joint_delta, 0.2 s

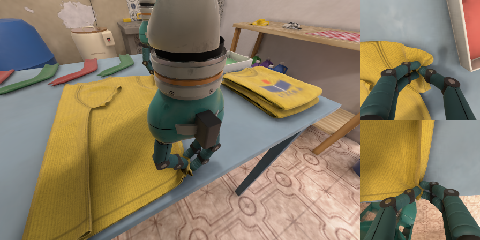R joints 99 23 -98 109 -97 67 -23, 302 38 23, 2 -2 -100, 65 -76 3, 0, tips 0 -6 142, 12 8 145, -12 8 145. L joints 83 36 -77 49 -90 78 -46, 609 203 39, 2 -2 -100, 26 -97 2, 0, tips 0 6 143, 12 -7 145, -12 -7 145. Torso joints 485. Base. Head 14 43. Camera 188 21 227, 71 18 -68, 25 -97 0

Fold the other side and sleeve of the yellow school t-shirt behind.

R508493502501503509508500t500507497i500494497m500494498 L502529504541504505538501t500492496i500506497m500507497 B500500500 E501500
